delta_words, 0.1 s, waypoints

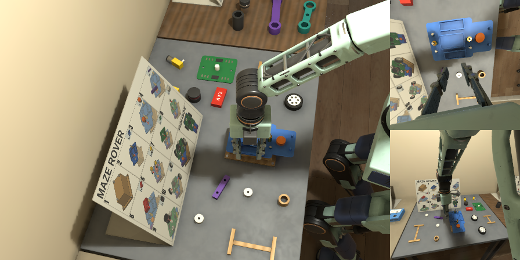R 60 1021 551, 1 100 0, 100 0 -7, 40. Base. Camera 1140, -7 85 52, 100 8 0

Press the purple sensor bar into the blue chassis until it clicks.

R left 25 down 6 near 11 cw 12 close 5
